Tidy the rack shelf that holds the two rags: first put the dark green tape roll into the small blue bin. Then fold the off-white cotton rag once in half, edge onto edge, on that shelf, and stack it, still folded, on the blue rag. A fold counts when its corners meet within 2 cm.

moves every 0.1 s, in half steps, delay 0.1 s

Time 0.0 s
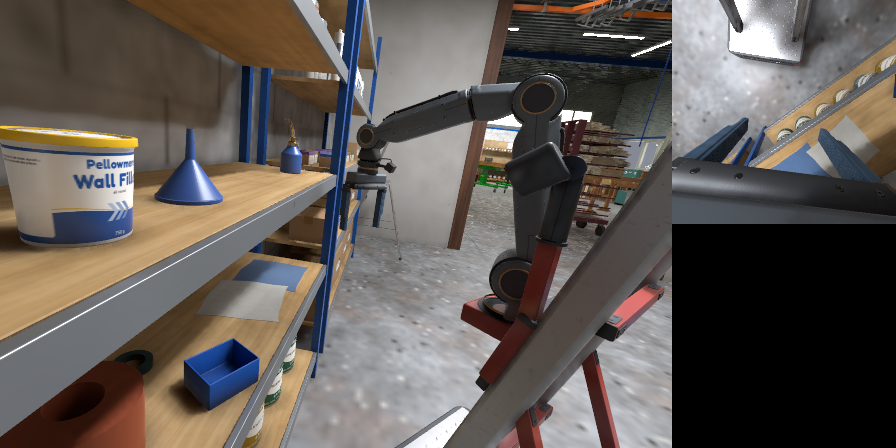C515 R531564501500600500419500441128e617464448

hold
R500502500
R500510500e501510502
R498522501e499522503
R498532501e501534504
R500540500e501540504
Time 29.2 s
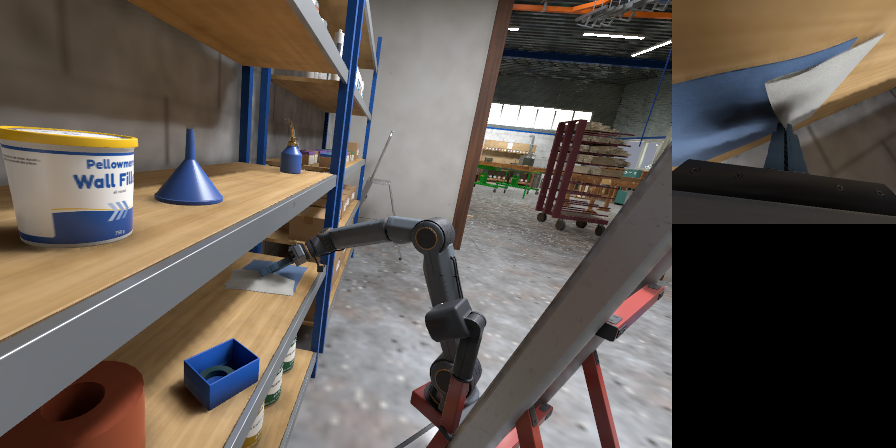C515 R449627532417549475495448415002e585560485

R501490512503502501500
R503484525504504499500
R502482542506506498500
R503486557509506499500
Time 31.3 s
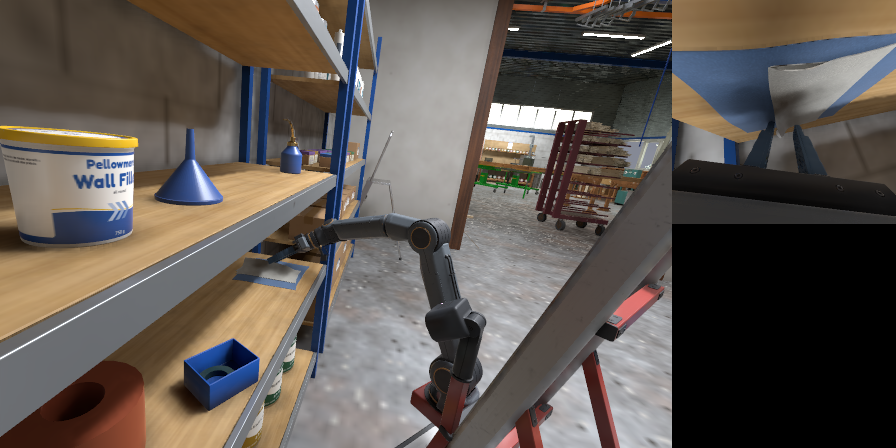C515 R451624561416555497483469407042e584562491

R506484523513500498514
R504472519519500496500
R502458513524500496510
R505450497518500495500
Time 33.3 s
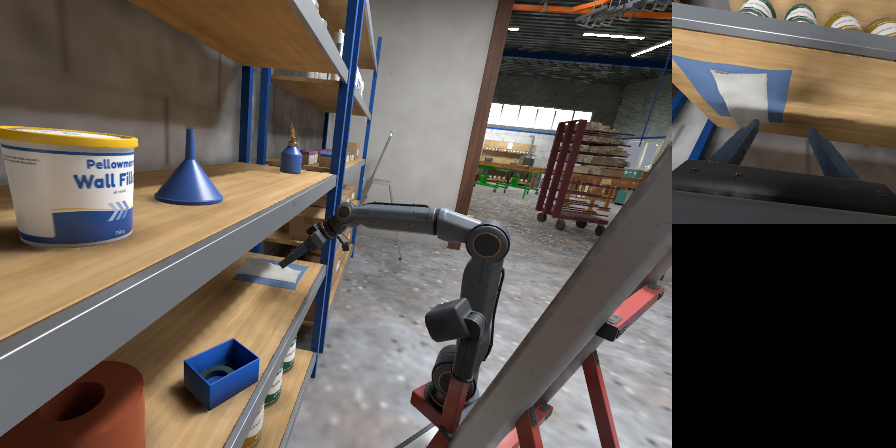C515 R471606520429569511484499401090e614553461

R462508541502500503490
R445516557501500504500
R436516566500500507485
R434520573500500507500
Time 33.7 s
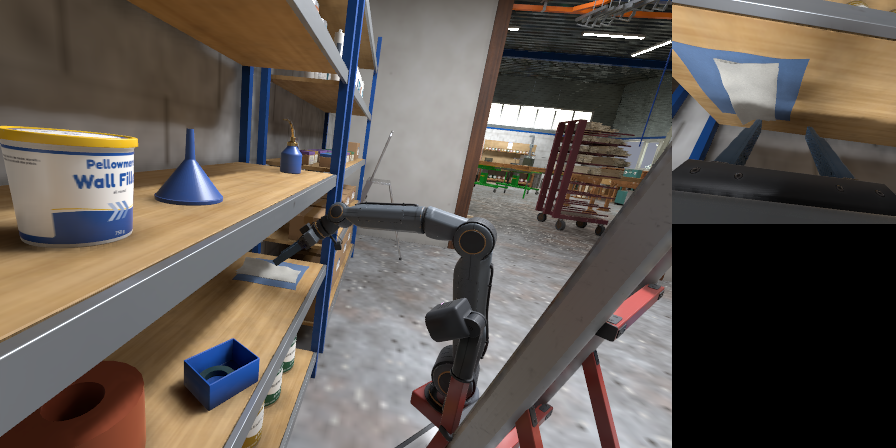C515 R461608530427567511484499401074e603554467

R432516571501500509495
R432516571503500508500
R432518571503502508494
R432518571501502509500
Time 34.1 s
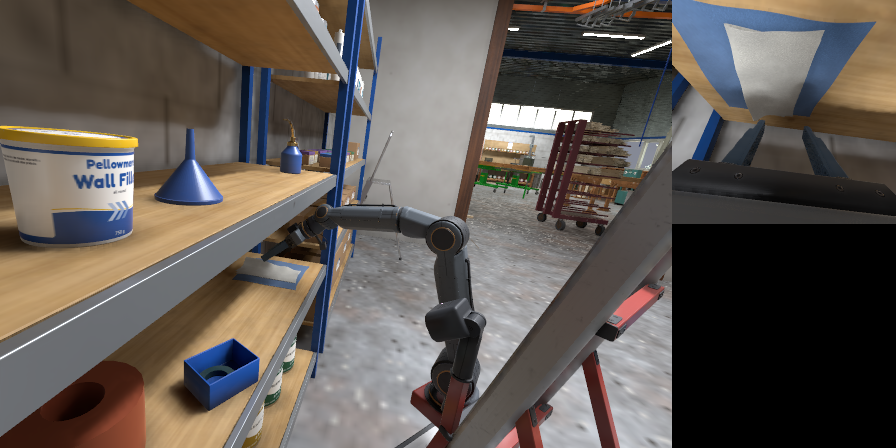C515 R447612545424564512484500401063e588557478

R434518573501500509494
R434516573501500509500
R437516568501500509497
R448512555503502508500
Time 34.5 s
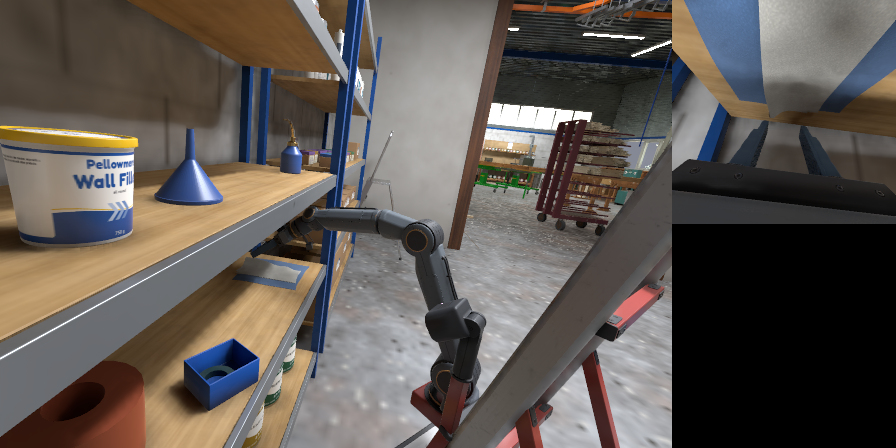C515 R434616560421560512485499401054e575564489

R462510541502502506500
R478502520
hold
hold
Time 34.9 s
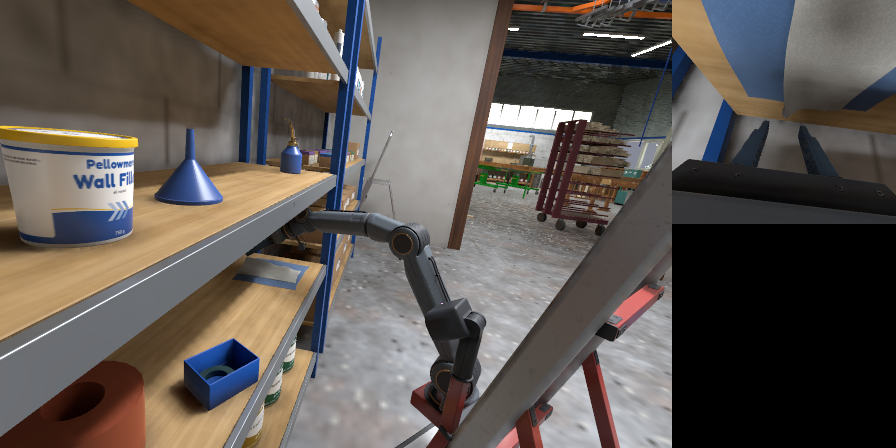C515 R428617566419558513484499401054e570568493

hold
R496522501
R491542501
R489554502
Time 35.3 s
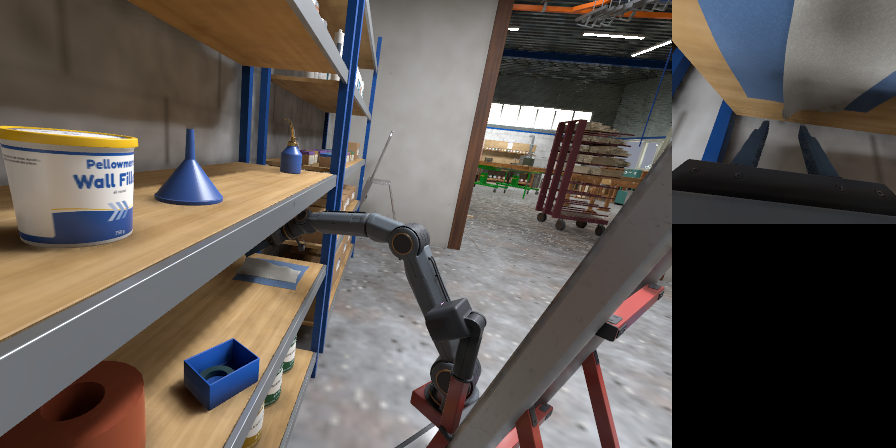C515 R428621566419558513484500401054e569569494

R491544501500500500487
R494528502
R499508503500500500473
hold
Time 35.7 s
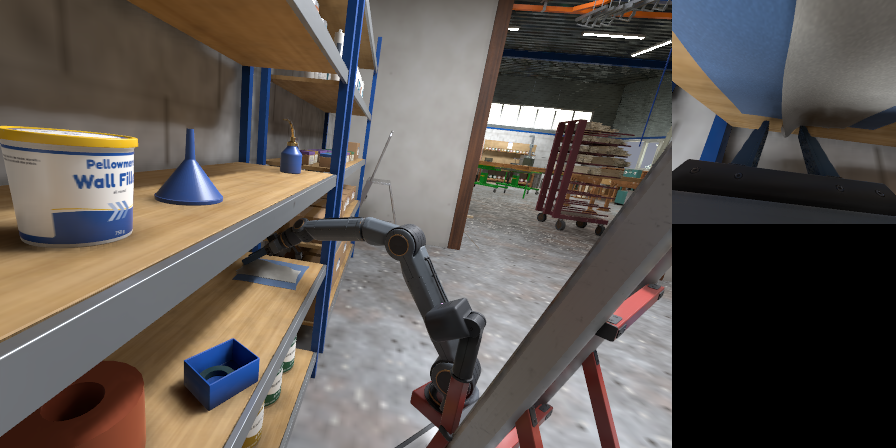C515 R426627566419558513484500401035e567570495

R501500504500500500479
hold
R501500504500500500493
R502500503500500500493
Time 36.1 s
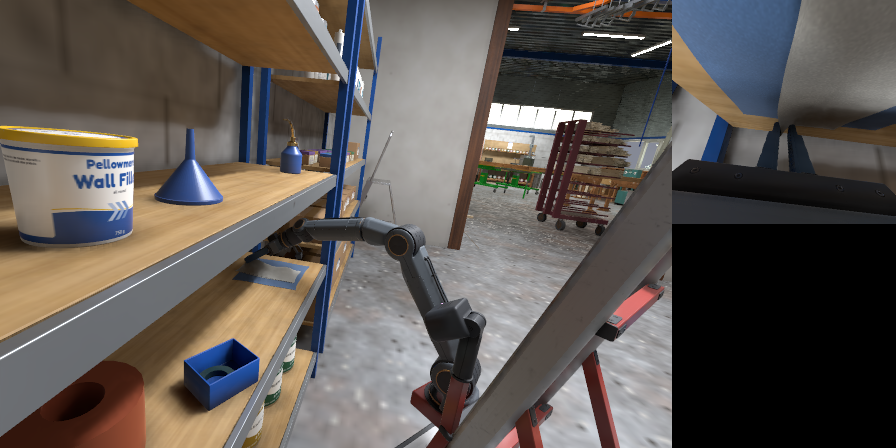C515 R426627567419558513484500401004e567570495

R501500504500500500495
hold
R500500500
hold
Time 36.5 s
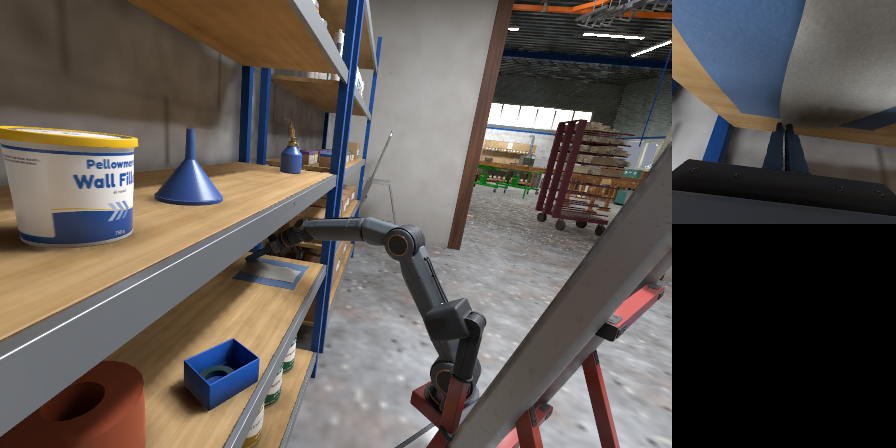C515 R427628568419558513484500401003e567570496

R500500500
R501500504496500501500
R502498511491500501500
R503498515488500504500
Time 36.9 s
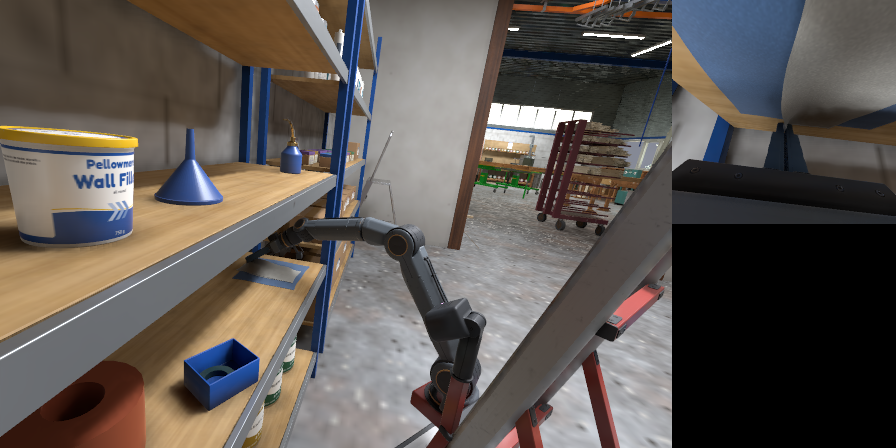C515 R427627568419558511484497401003e567571497

R502498513488500504500
R502498513487500502500
R501498512488500501500
R502500513488500501500
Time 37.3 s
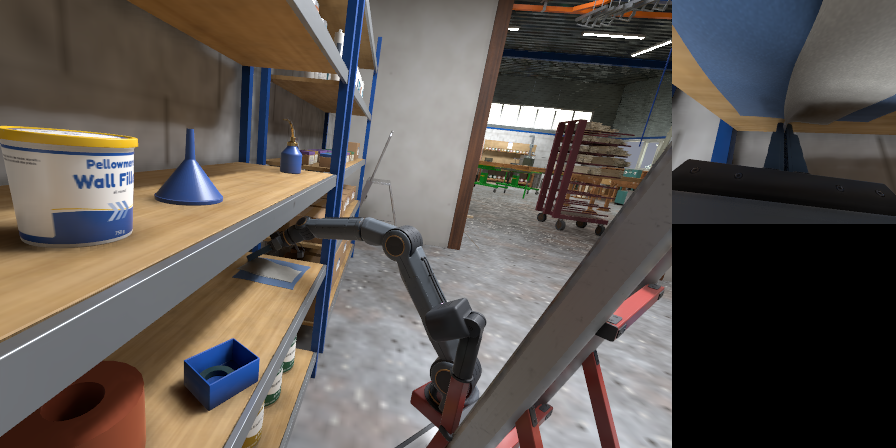C515 R427627571418557506484487402003e566573500

R502498513489500502500
hold
hold
hold
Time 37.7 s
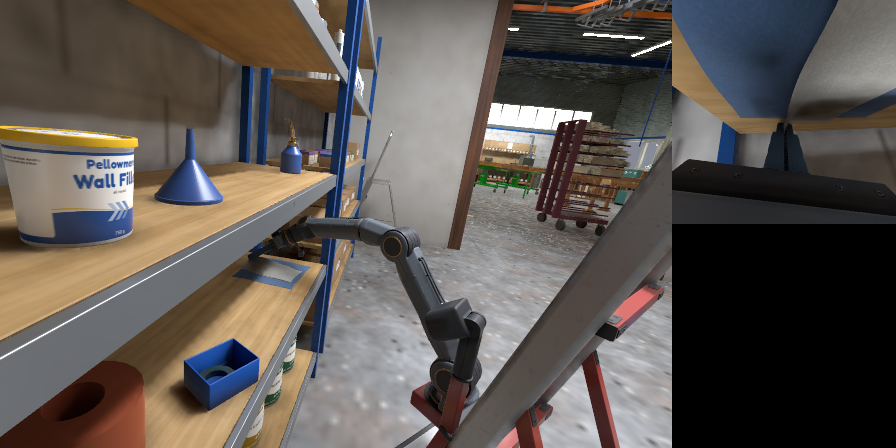C515 R427627573418557504484483403003e565574502

hold
R500498500498500501510
R500498500498500501506
hold
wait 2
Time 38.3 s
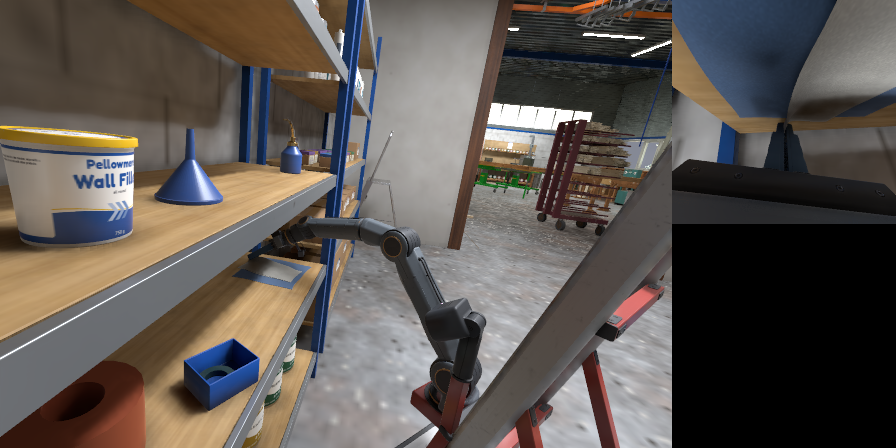C515 R427627573417556503484482403013e565574502

hold
R500500500500500500509
R501500502
R502498513503500498500
R506498533509500499500
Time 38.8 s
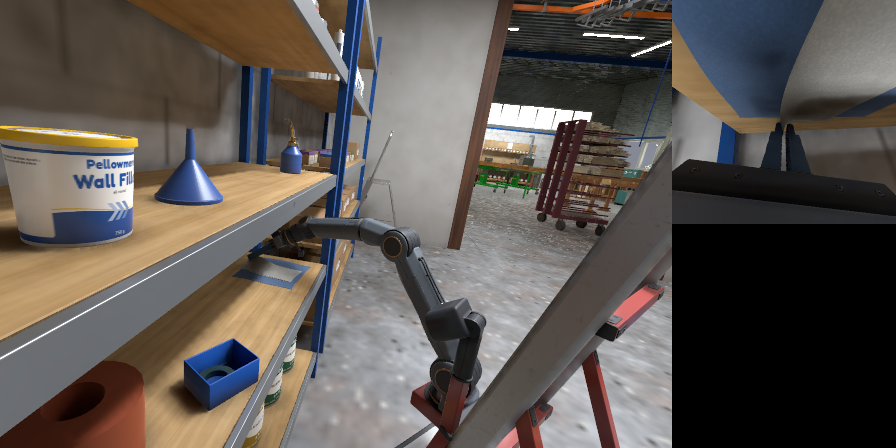C515 R428627573418556503484482403007e565574503

R509496545513500498507
R511486548516500499500
R516464533518500497508
R520438508515500497500
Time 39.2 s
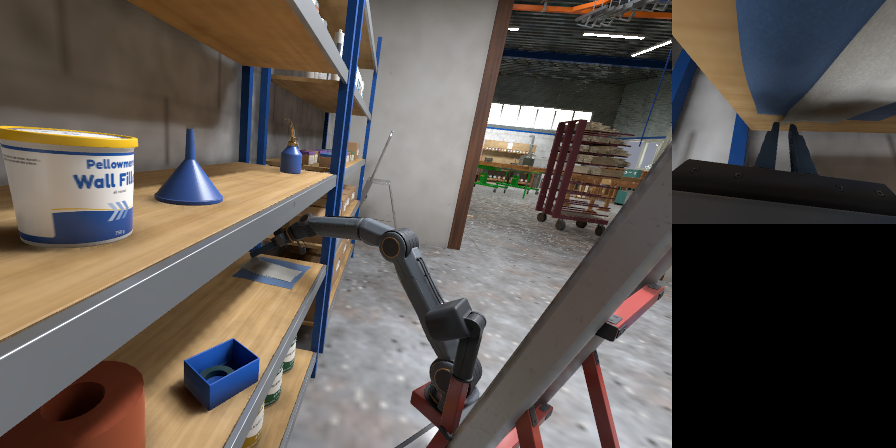C515 R429625582418557509484492402025e565575505

R530428477512500496510
R542446444507500495500
R553468422503500493510
R558480411500500493500
